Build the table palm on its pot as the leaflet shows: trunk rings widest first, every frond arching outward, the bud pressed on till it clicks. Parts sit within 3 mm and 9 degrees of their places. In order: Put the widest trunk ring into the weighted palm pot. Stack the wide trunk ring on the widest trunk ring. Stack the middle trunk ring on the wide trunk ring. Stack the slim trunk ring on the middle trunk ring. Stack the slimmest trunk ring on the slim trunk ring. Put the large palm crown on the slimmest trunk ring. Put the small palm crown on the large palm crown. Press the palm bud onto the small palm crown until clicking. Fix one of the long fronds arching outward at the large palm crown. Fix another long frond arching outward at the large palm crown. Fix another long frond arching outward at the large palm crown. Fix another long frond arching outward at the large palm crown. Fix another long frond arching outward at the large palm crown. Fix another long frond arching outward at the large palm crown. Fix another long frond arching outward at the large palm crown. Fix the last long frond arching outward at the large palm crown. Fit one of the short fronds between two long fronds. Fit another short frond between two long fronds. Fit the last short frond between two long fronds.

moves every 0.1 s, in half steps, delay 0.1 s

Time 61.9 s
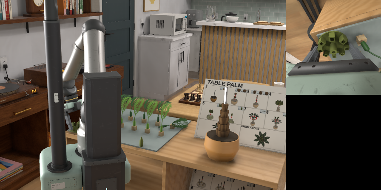C517 R424669669526594479563500578094e449544638

R518454492500502500500
R549446486500504500500
R575448484500506500500
R589454483498508499500
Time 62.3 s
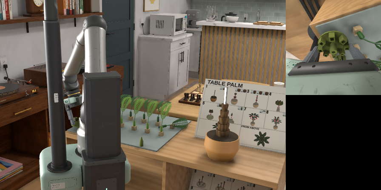C517 R429660667526594479564500577094e452538631

R595462484498508499500
R598464483500508500500
R596466482500510500500
R596468482498510499500
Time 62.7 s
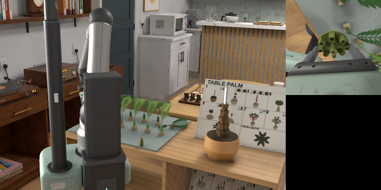C517 R450651663524594477568500573094e460531617

R599468481498510499500
R598468479501510498500
R598470479501510498500
R598470479498512499500
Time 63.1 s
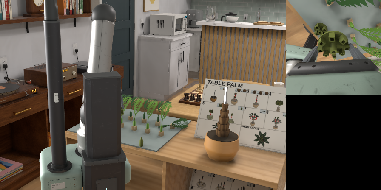C517 R472644658522594475574500567094e464527607

R598470479498512499500
R597470478501512498500
R596468475501512498500
R596468475500512500500
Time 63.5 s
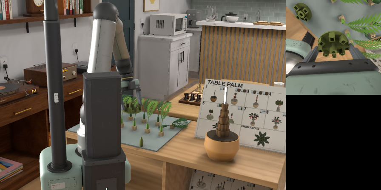C517 R494637653520594473580500560094e466525600

R597468473498512499500
R595468472498512499500
R595468472501512498500
R594468469501512498500
